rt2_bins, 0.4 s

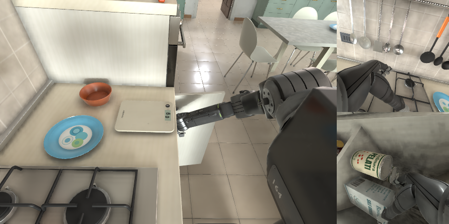R 396 -526 147, 56 -57 -60, 66 75 -9, 78, tips 13 -6 105, 18 85 106, 3 85 105, -10 85 102, -24 85 88. L 513 69 617, 35 -71 -61, -90 -44 0, 81, tips 13 10 103, 18 -89 104, 3 -89 105, -11 -90 102, -24 -88 86. Camera 346 75 883, -5 -72 -69, -100 1 6

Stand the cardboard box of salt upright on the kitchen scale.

0 137 118 121 127 120 120 10 128 128 128 128 128 128 128 128 128 128 128 128 128 128 128 128 128 128 128 128 128 0 128 128 128 128 128 128 128 128 128 128 128 128 128 128 128
